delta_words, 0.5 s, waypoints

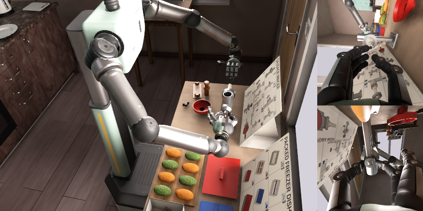R 210 1006 1002, 26 11 96, -96 -3 27, 20, tips 0 -20 144, 23 79 145, 0 18 146, -23 79 145. L 291 1008 1291, -28 1 -96, 1 100 0, 5, tips 0 13 145, 23 -11 147, 0 -10 147, -23 -11 147. Base. Camera 1154, -8 67 74, 99 11 0

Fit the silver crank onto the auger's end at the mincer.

R right 0 open 10t500494500i500504499m500507500r500504499 L tipaway 0 open 1t500500500i500500500m500500500r500500500 B500500500
